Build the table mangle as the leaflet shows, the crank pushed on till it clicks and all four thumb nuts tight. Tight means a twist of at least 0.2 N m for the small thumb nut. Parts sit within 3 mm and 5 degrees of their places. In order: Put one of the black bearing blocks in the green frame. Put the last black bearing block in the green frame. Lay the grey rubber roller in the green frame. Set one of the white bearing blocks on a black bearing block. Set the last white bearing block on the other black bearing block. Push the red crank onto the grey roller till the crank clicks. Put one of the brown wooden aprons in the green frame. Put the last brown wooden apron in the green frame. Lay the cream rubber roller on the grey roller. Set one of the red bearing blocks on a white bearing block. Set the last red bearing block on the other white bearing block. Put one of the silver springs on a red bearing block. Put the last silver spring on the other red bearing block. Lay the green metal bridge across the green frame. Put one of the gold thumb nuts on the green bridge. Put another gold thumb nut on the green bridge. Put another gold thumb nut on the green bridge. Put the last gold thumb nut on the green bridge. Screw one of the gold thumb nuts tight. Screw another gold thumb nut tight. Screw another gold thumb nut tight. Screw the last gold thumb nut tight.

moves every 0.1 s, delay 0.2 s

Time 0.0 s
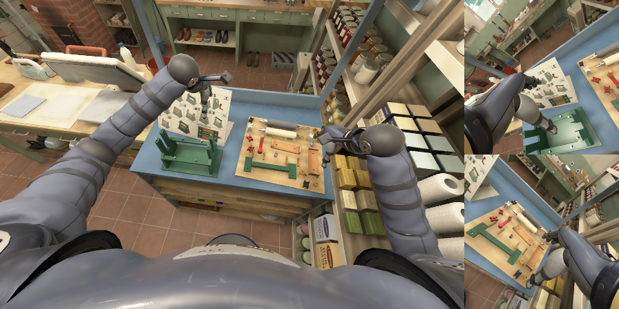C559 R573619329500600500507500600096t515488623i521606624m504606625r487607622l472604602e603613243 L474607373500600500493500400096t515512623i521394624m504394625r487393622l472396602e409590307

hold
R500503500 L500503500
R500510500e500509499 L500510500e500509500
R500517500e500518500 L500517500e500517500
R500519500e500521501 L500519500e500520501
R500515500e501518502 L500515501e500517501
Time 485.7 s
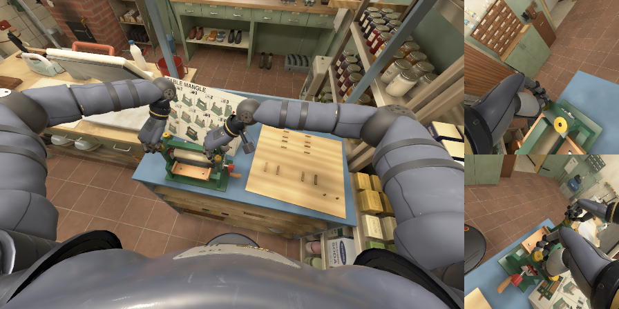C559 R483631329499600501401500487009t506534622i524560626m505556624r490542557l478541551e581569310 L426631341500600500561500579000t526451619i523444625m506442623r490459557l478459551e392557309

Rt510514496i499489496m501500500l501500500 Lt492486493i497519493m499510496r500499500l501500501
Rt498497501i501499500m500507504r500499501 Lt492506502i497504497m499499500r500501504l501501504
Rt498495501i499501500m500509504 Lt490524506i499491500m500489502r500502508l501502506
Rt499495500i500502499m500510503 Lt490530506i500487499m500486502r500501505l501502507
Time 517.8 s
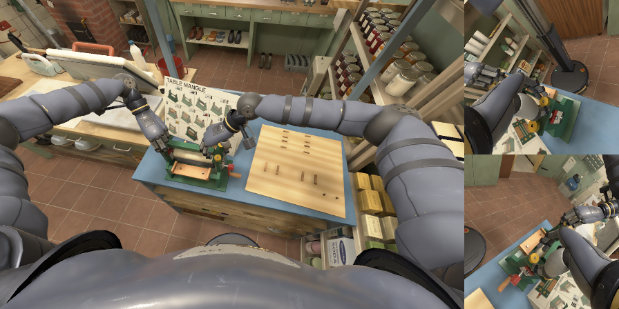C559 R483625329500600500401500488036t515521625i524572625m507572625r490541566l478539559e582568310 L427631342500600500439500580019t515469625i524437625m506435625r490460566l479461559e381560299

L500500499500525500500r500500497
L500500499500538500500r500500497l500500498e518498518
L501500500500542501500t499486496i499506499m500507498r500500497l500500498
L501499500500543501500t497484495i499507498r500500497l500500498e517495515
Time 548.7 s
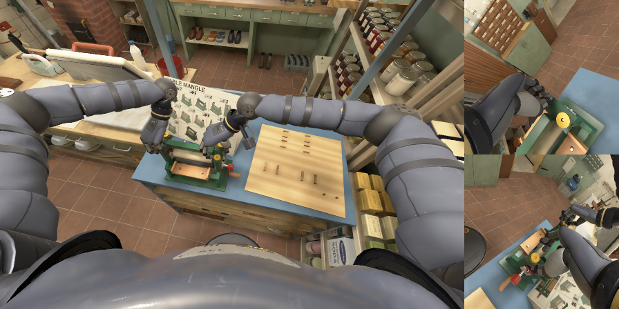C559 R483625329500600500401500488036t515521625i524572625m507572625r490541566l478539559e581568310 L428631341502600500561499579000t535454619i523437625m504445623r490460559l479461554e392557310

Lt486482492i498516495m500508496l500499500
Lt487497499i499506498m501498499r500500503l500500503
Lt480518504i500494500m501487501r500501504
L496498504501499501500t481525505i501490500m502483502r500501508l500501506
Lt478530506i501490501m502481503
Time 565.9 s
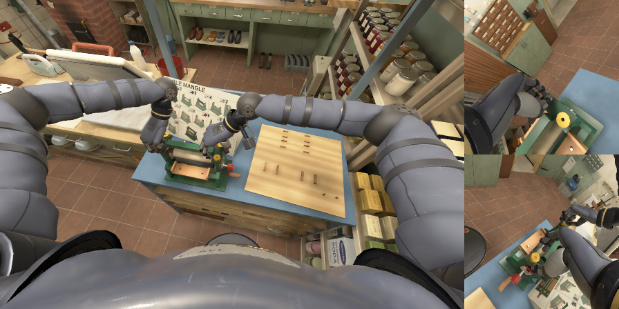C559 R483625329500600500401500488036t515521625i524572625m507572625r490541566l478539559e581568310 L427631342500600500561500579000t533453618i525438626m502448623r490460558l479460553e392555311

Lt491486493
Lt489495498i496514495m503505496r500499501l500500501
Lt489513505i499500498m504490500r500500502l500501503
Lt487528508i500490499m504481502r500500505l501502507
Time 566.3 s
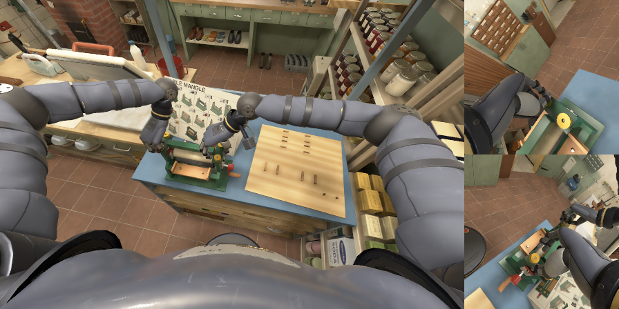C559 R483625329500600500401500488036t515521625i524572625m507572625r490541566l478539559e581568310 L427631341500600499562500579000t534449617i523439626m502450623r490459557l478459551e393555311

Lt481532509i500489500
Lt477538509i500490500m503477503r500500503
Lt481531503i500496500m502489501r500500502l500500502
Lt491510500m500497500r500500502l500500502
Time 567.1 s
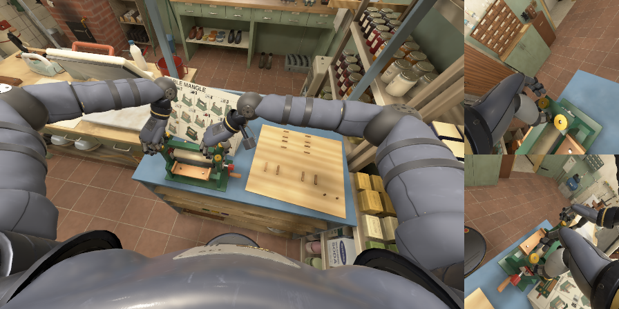C559 R483625329500600500401500488036t515521625i524572625m507572625r490541566l478539559e582568310 L427631342500600500561500579039t514482625i523428625m506427625r490459565l479461560e393555310

L500499500500488500500t501498500
L500499500500472500500
L500499500500457500500t500501500
L499500500500450500500t500501500e487504489
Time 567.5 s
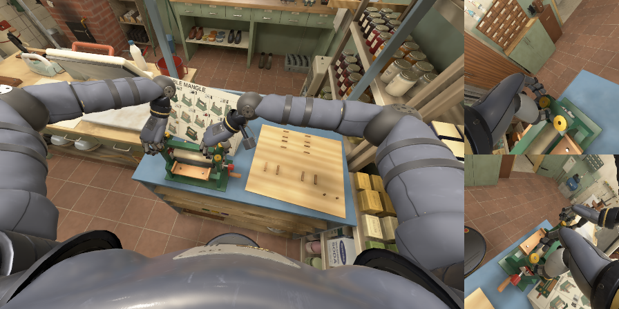C559 R483625329500600500401500488036t515521625i524572625m507572625r490541566l478539559e582568310 L427630342500600500542500591034t515477624i523428625m506428625r490459566l479461560e392557309

L499500499500449500500
L499499499501449500500
L499500499501449500500e475500477
L500501500500449499500
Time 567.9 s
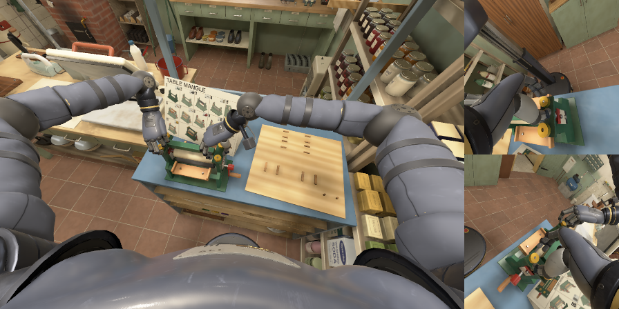C559 R483625329500600500401500488036t515521625i524572625m507572625r490541566l478539559e582568309 L427630342499600500466500594035t515478624i523428625m506428625r490459566l479461560e385559303

L500501500500453499500
L500501499501471499500
L501500499501490499500
hold
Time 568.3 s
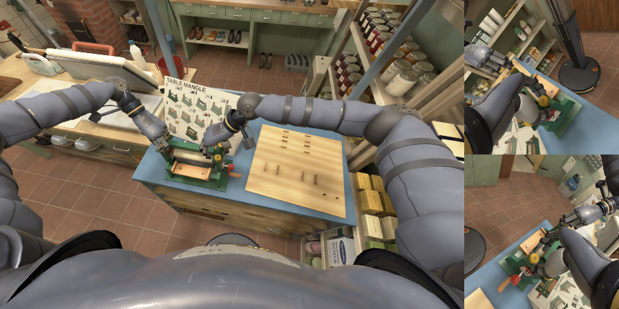C559 R484625329500600500401500488036t515521625i524572625m507572625r490541566l478539559e582568310 L427631342500600500416500555035t515478624i523428625m506428625r490459566l479461560e376559293

hold
L500500500
hold
Lt500496500i500505500m500505500
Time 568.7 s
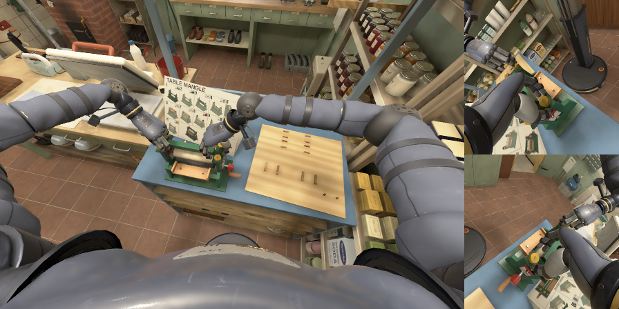C559 R483625329500600500401500488036t515521625i524572625m507572625r490541566l478539560e582568309 L427631342500600500416500554035t515478624i523428625m506428625r490459566l479461560e375559292

hold
Lt500496500m500505500
Lt500496500i500505500m500505500
Lt500496500m500505500
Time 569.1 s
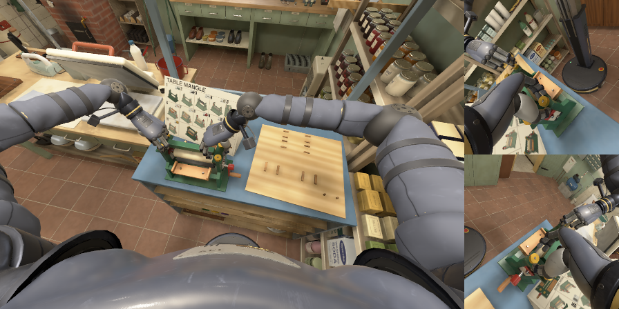C559 R484625329500600500401500488036t515521625i524572625m507572625r490541566l478539559e582568310 L427631342500600500416500554027t515474624i523433625m506433625r490459566l479461560e375559292

Lt500496500i500505500m500505500
Lt500496500i500499500m500499500
Lt500499500i500501500m500502500
Lt501494498i500504499m500505498r500500499l500500499
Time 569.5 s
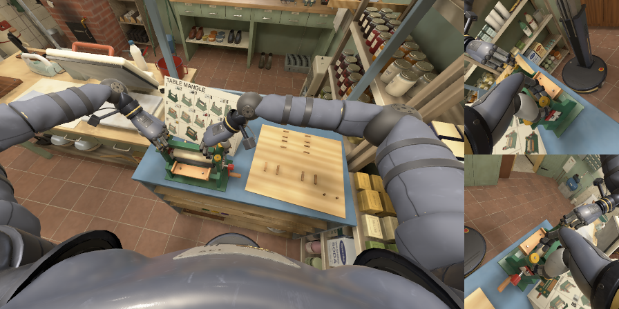C559 R483625329500600500401500488036t515521625i524572625m507572625r490541566l478539559e582568310 L427631342500600500416500554021t515471625i524435626m506435626r490459566l479461560e375559292

Lt501488497i499509498m500509497r500500497l500500497
Lt501484495i499510497m500510496l501500497
Lr500500497
L499500500500513500500t502484495i498510497m499510496r500500497l501499497
L499499500500535500500i498509497e519500523
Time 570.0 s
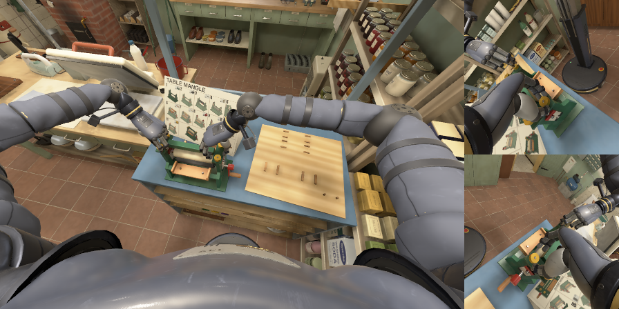C559 R483625329500600500401500488036t515521625i524572625m507572625r490541566l478539559e582568310 L427631342500600500416500554018t515469624i524437625m507436626r490460563l479461557e375559292

L499499500500549501500r500500497
L500500500500553501500t499485495r500499497l500500498e527498528
L498499499500554501500t494486496i499510497l500500498
L498499499500555500500e522494520
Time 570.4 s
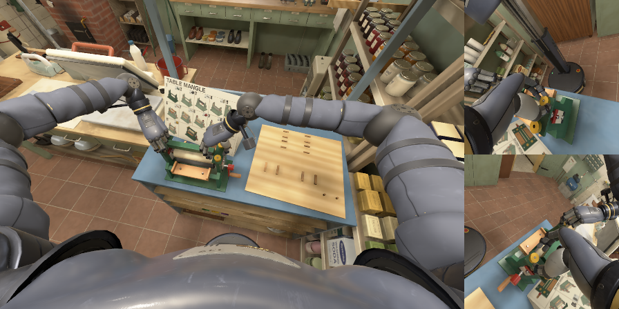C559 R483625328500600500401500488036t515521625i524572625m507572625r490541566l478539559e581568309 L427631341500600500466500594015t522467624i523437625m505438625r490459559l479460554e384559302

L500499500500555500500t490488496r500499498l500499498
L501499501500555501500t488488496i499504499
L504499500500542500500t494487496i499504499m500509497
L506499499500520500500r499499499l500499499
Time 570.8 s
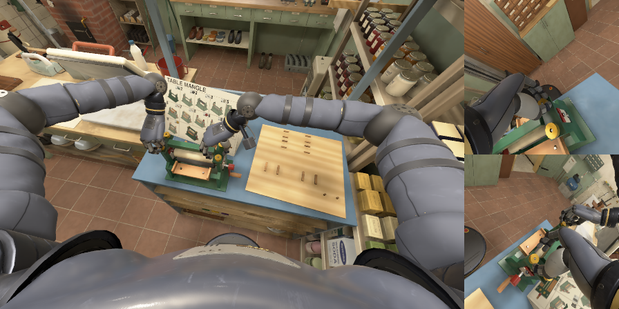C559 R484625329500600500401500488036t515521625i524572625m507572625r490541566l478539560e583568310 L427631342500600500546500589007t523464623i523445623m505438625r490458557l479459552e393557309

hold
R502499499 L506498498500501500500t493491496i500502499m500510496
Lt493490496
L506498498500497499500t494493497i500501500m500509497
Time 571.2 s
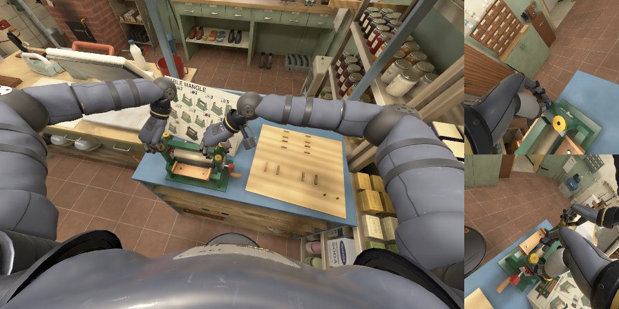C559 R484625329500600500401500488036t515521625i524572625m507572625r490541566l478539559e583568309 L427631342500600500562500579004t524460622i523445623m506438625r490457556l478458551e394556310

L506498498501492499500t492506502i500493502m500501499r500501502l501501503
R502500499 L505497498501480500500t491517503i501485503m500493500r500502505l501502507e498499499
L505498499500463499500t491521503i501484502m500490500r500502509l501502505e496501497
L505498500500452499500t490522503m500490500l500501503e491505492
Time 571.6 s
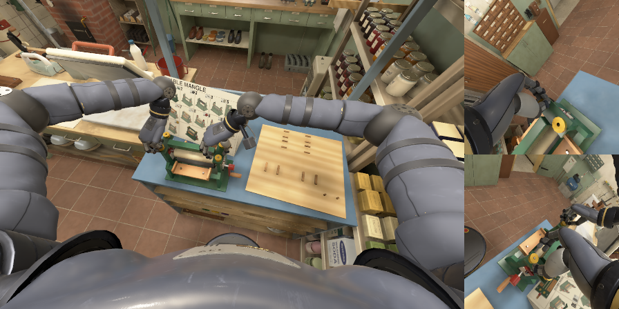C559 R484625329500600500401500488036t515521625i524572625m507572625r490541566l478539559e583568310 L426630342499600500549500587007t524460622i523440625m506437625r490459558l479459554e393556309

L502500499500449500500t492515501i500495500m500495500l500500502e485506487
L499501499500448500500t498504500r500500502l500500502
L498500499500448499500t501498500
L499500499501448499500l500500501e473500473
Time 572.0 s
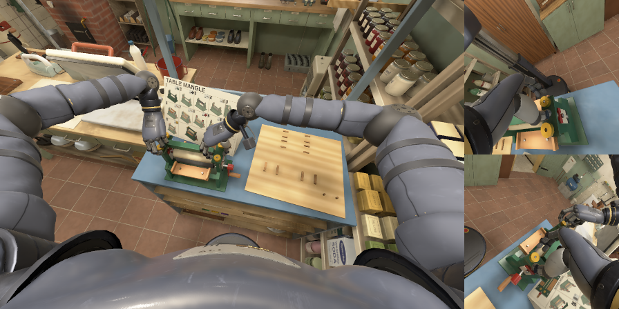C559 R483625329500600500401500488036t515521625i524572625m507572625r490541566l478539559e582568310 L427630342499600500477500597039t513482625i524429626m506428625r490460565l478460558e386558304

L500501499501448500500
L501501499500460499500
L501500500500481499500
Ll501501501
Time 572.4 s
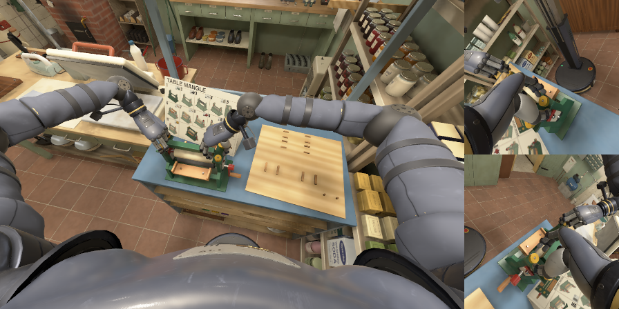C559 R484625329500600500401500488036t515521625i524572625m507572625r490541566l478539559e582568310 L427631342500600500419500558036t515479625i524428626m506428625r490460566l478460559e376559293

L500500501500499500500
L500500500
hold
Lt500494500i500506500m500505500
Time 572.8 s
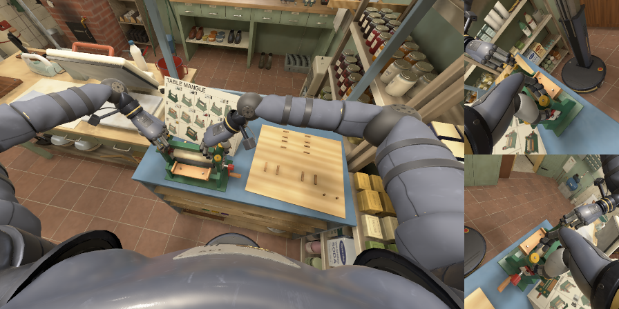C559 R484625329500600500401500488036t515521625i524572625m507572625r490541566l478539559e582568309 L427631342500600500416500554036t515478625i524428626m506428625r490460566l479461560e375559292

hold
Lt500494500i500506500m500505500
Lt500495500i500506500m500505500
Lt500495500i500506500m500505500
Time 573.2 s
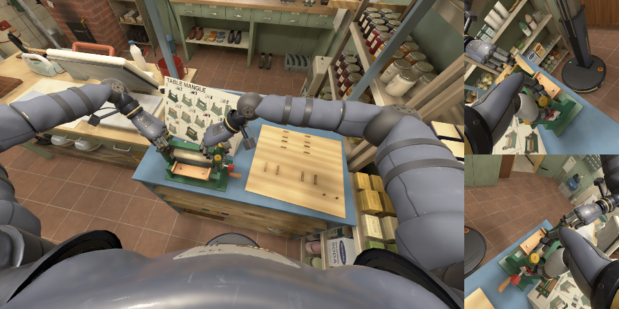C559 R484625329500600500401500488036t515521625i524572625m507572625r490541566l478539559e582568310 L427631342500600500416500554025t515473625i524434626m506432625r490460566l479461560e375559292

Lt500495500i500501500m500505500
Lt500498499i500503499m500501499
Lt501485495i498509497m500507497r500500499l500499499
Lt503475490i498515495m500512494r500500497l501500497
Lt503475490i497515495m500513494
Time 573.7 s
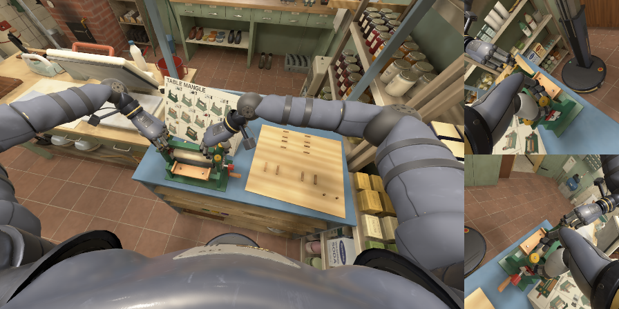C559 R483625329500600500401500488036t515521625i524572625m507572625r490541566l478539559e582568310 L427631342500600500416500554020t515470625i524436626m506435626r490460566l479461560e375559292

L500500500500512500500t503476491i498516495r500500497l501500497
L500500500500534500500i497515495m499513495r500500497l501500497e518499522
L500500499500549500500
L500500499500554500500t500473489i497515494m500514494r500500497l500500498
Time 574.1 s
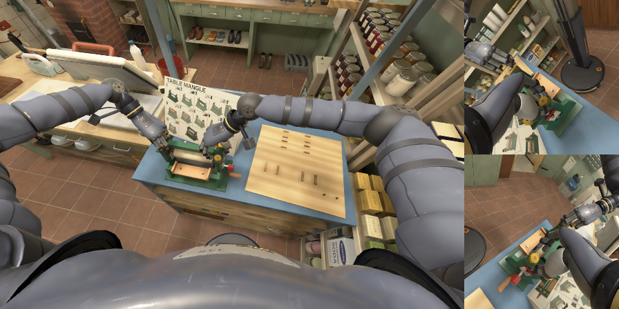C559 R484625329500600500401500488036t515521625i524572625m507572625r490541566l478539559e582568310 L427631342500600500425500566016t516468624i525438626m506436625r490460563l479461556e379559297

L499500499500554500500t497470487i497518493m501513494r500499497l500500498e525496524
L499499499501554500500t494468485i497519492m501514493l500500498
L499499500501554501500t492470485r500499497l500499498
L500499500500554501500t489471486i497515494m500515493e513493511
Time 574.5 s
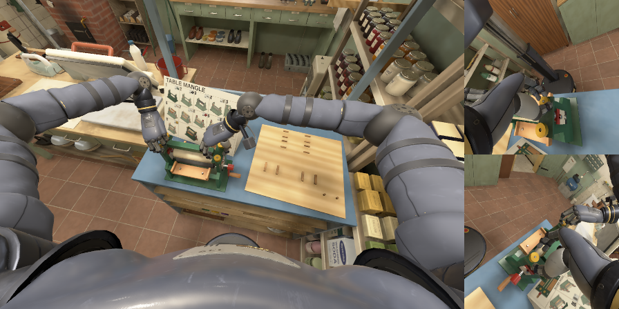C559 R483625329500600500401500488036t515521625i524572625m507572625r490541566l478539559e582568310 L427631342501600500496500600011t525465623i524440625m505438624r490460559l479461554e389558307

L505499501500542500500t495473486i498512495m499515493r500499498
L506499499500520500500
L507498498t496478489i498511496m500515494r500499499l500499499
L507499499t495478488i497512495m500515493r499499499
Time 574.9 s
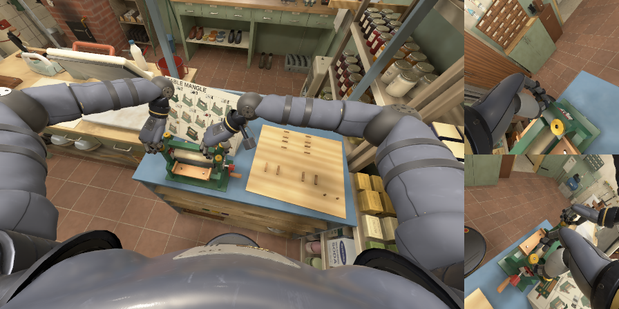C559 R484625329500600500401500488036t515521625i524572625m507572625r490541566l478539559e583568309 L427631342500600500560500580000t525456620i523446623m505440624r490459557l479460552e393556309

Lt495478488i497513495m499516493
Lt495483492i498511496m499514494r500499500l500500501
Lt493499499i500500499m500504497r500501504l500500503
Lt490517504i501487501m501492500r500502508l501502507
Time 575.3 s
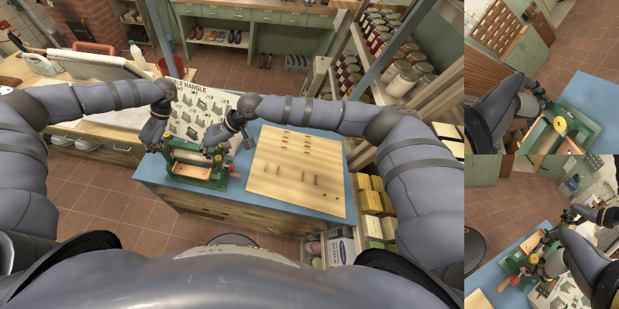C559 R484625329500600500401500488036t515521625i524572625m507572625r490541566l478539559e583568310 L427631342500600500562500579000t525454620i523446624m505440624r490458556l478459551e394556310

L506500499t489524504i500485501m500488500
L505500499t488527504i501486501m500488501l500501503
Lt486528504i500492501m500493501r500500502l500500502
Lt487521501m500499501r500500502l500500502
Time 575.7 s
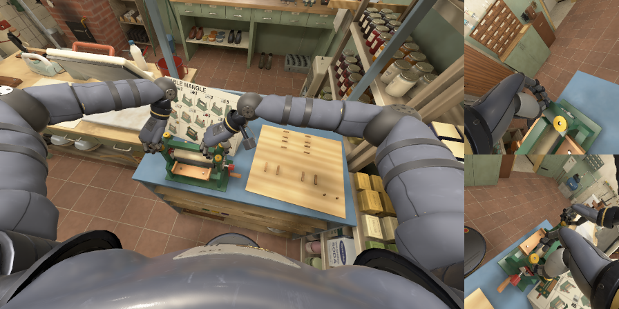C559 R484625329500600500401500488036t515521625i524572625m507572625r490541566l478539559e583568310 L426631342499600500561500579015t525462621i524433625m506431625r490460563l479461557e393556310

Lt498503500m500501500r500500502
L501499500500497499500t500499500
L501498500500493499500t500497500
L501499500500480500500t501497500
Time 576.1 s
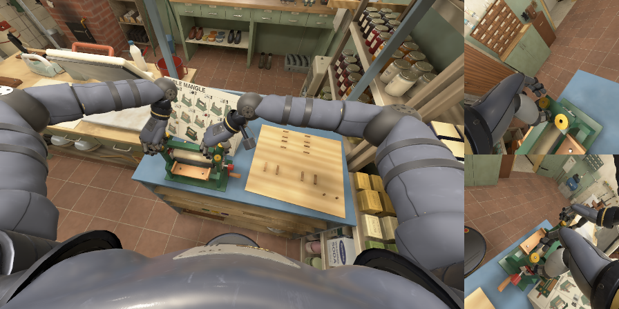C559 R484625329500600500401500488036t515521625i524572625m507572625r490541566l478539559e582568310 L427631342500600500561500579040t514483624i524428626m506428625r490460566l478461559e393556310

L501500499500462500500t501497500
L500500500500451500500e490504492
L499500500500447500500
L498500500500447500500
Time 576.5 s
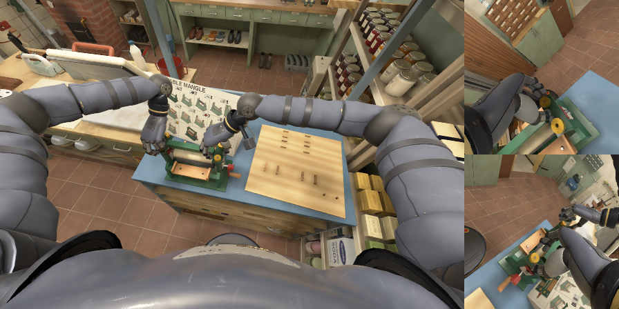C559 R483625329500600500401500488036t515521625i524572625m507572625r490541566l478539559e582568310 L427631342500600500523500597036t515479624i524428626m506428625r490460566l478461560e390558308

L499501499500447499500e476502478
L500501499500459499500
L500500499500481500500
L501500500501495500500
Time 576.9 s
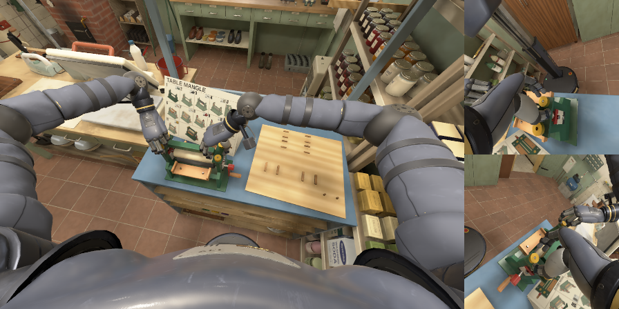C559 R484625329500600500401500488036t515521625i524572625m507572625r490541566l478539559e582568310 L427631342500600500447500585036t515478624i524428626m506428625r490460566l478461560e382559299

hold
hold
Lt500495500i500506500m500505500
hold
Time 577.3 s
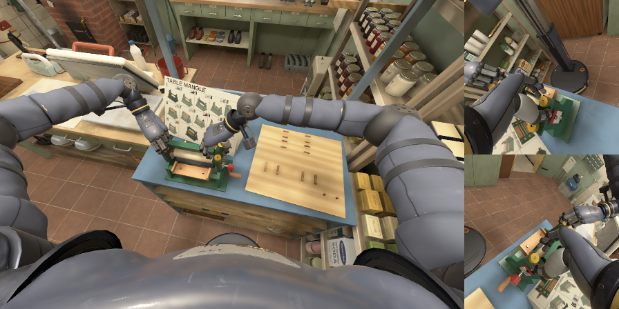C559 R483625329500600500401500488036t515521625i524572625m507572625r490541566l478539559e582568310 L427631342500600500439500579036t515478624i524428626m506428625r490460566l478461560e380559298

Li500506500
Lt500496500i500506500m500505500
Lt500496500i500506500m500505500
Lt500496500i500506500m500505500
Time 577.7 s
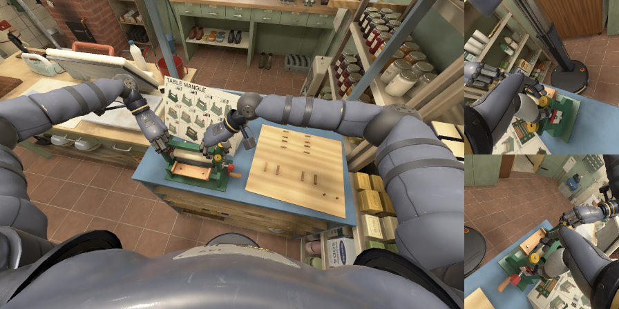C559 R484625329500600500401500488036t515521625i524572625m507572625r490541566l478539559e582568310 L427631342500600500439500579025t515474624i524434626m506433625r490460566l478461560e381559299

Lt500496500i500501500m500499500
Lt500494499i499504499m500504499
Lt502481494i498511496m500510496r500500498l501500498
Lt504469487i497518493m499517492r500500497
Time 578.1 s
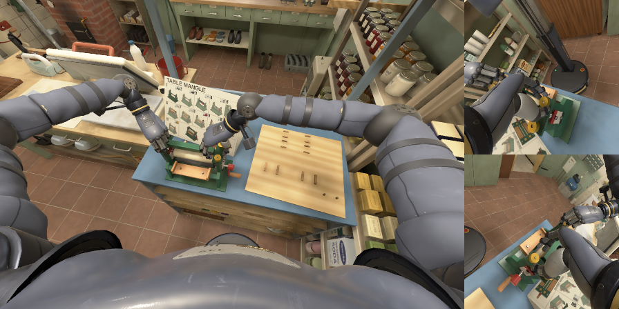C559 R484625329500600500401500488036t515521625i524572625m507572625r490541566l478539559e582568310 L427631342500600501439500579020t515470625i524437626m506435626r490460566l478461560e380559299

L500500500500510500500t504467484i497519492m499519491l501500497
L500500500500527500500t504466484i496520492m499520491r500500497l501500497
L500500500500539500500m499519492r500500497
L500499500500543500500m499517492l501500498e519496518
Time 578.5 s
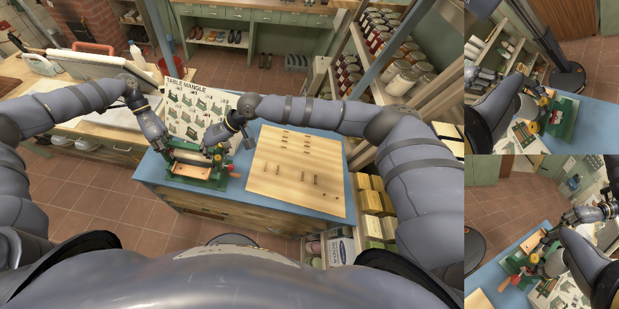C559 R484625329500600500401500488036t515521625i524572625m507572625r490541566l478539559e582568310 L427631342501600501456500590015t518468624i524439625m506437625r490460563l479461557e383560301

L499500500500543501500t497467485r500500497l500500498
L498500501500543501500t493468485i498522491m500513493l500500498
L497499501500543501500t488469486i498523491r500499497l500500498e511494509
L496499501501543500500t484470486i498524490l500499498
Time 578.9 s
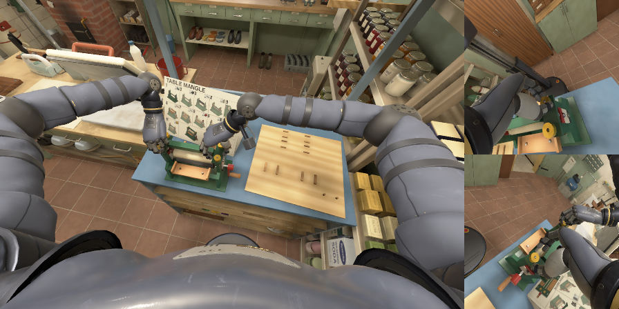C559 R483625329500600500401500488036t515521625i524572625m507572625r490541566l478539559e581568310 L428631342501600500519500598011t529465623i522437626m505442624r490460559l479461554e390559308

L496499501501533501500t490470486i498523491m501513493r500499498
L496498502501516501500
hold
Li494523491m501510494r500499499l500499499
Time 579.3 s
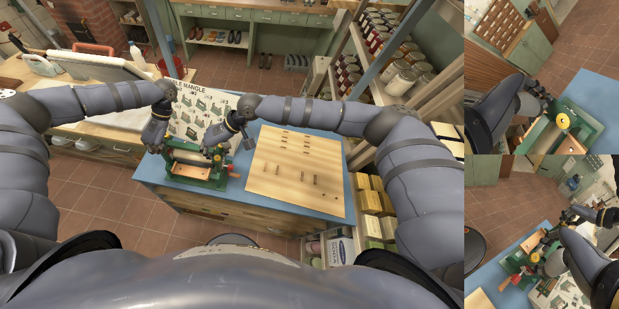C559 R483625329500600500401500488036t515521625i524572625m507572625r490541566l478539559e581568310 L428632341501600499561500580000t535454619i526439626m504447623r490459557l479460552e392558310

hold
Lt487482492i494520493m501508495r500499500l500499500
L496497504t487497499i497508497m501498499r500501502l501501502
Lt481517505i499495499m501485502r500501505l501501505
Lt481525505i500489499m501482502r500503506l501502507
Lt479529506i500489499m502480503r500501503
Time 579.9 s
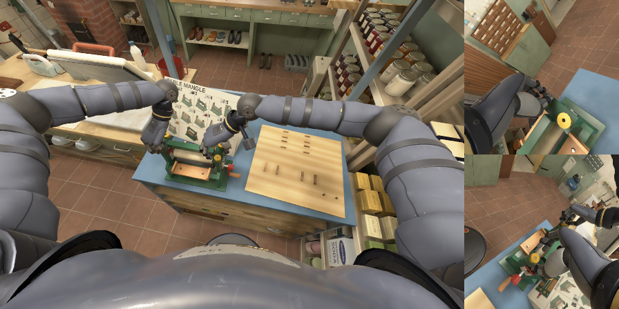C559 R483625329500600500401500488036t515521625i524572625m507572625r490541566l478539559e582568310 L428632341501600499561500579000t535454619i525438626m504448623r490459558l479459552e392558310

Lt481529504i498492500m503485502r500500502l500501504
L501496499t489514501i499498500m502495501r500500502e501493502
L502486499t498500500m501500500l500500501e500482502
L506483498500494500500t501495500i500501500r500500502e501485502
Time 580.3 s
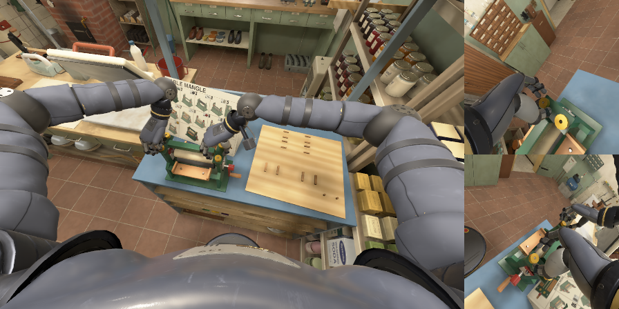C559 R484626329500600500401500488036t515521625i524572625m507572625r490541566l478539559e583568309 L427631342501600500561500579042t513483625i524427625m506426626r490460563l479461559e393556310

L509488494500484500500t503494500e498495499
L511495492500477500500e498501498
L512498492500473500500r500499501
L514499491500471500500
